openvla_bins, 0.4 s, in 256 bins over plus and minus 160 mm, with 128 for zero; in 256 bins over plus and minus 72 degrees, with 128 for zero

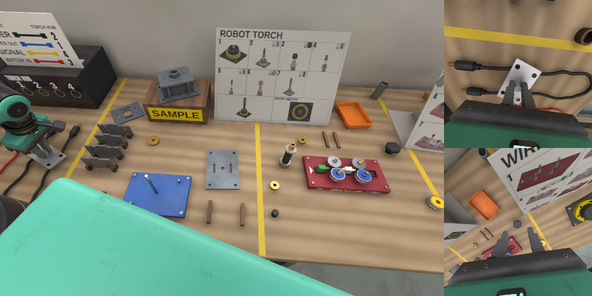R 599 -165 523, 0 60 80, 89 36 -27, 42. L -556 12 634, -24 57 79, -14 78 -61, 15. Base. Head 21 53. Camera 554, 0 -60 -80

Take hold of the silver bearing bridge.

128 128 128 128 128 128 97 119 122 122 129 110 141 0 128 128 128 128 128
